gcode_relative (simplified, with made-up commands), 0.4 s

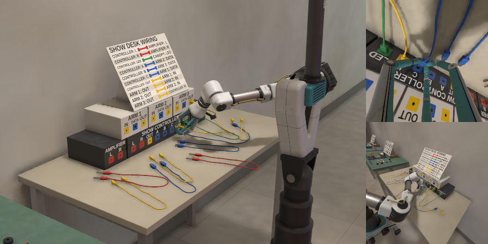R 701 -235 38, 60 5 -80, -7 100 1, 7, tips 0 -21 198, 1 2 198, -6 2 200. Base. Camera -625 1613 940, 54 -76 -35, -81 -58 1

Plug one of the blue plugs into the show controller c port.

G91 G1 X13.0 Y0.2 Z-0.6 A0.0 B0.0 C0.0 S25.2
